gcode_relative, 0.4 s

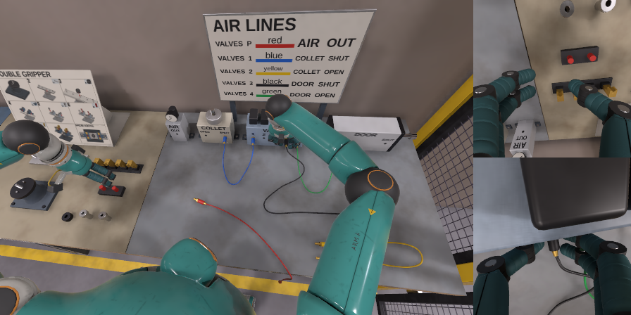R 592 -231 53, 19 -17 -97, -8 -98 16, 18, tips 0 -18 145, 12 17 147, -12 17 146. L 349 320 163, 10 -1 -100, 16 99 0, 40, tips 0 29 145, 12 -28 147, -12 -28 146. Base. Camera 106 -171 732, 51 14 -85, 13 -99 -8

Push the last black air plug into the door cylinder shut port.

T1 G91 G1 X0.2 Y0.3 Z7.6 A0.0 B0.0 C0.0 S17.5
T2 G91 G1 X0.0 Y0.0 Z0.0 A0.0 B0.0 C0.0 S39.7
